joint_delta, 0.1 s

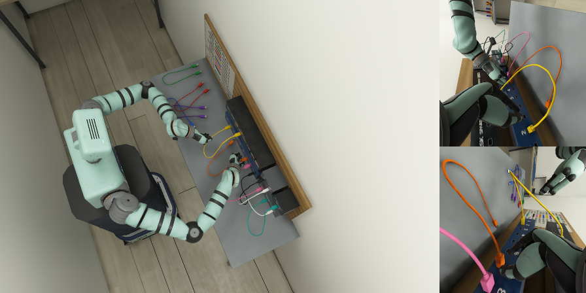R joints 58 55 -50 84 99 -42 -65, 638 -191 986, 71 -1 -71, 1 100 0, 14, tips 13 21 105, 13 57 105, 5 37 62. L joints 69 30 -59 108 50 -87 28, 530 -22 1027, 66 26 -71, -36 93 0, 0, tips 13 -32 105, 14 -47 106, 5 -37 62. Torso joints 283. Base. Camera 287 -607 2576, 16 31 -94, 91 -42 2

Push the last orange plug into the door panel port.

R511504493532479495542493t500506500i500495500m500499500 L500500500499500501499500t500500500m500500500 B500500500
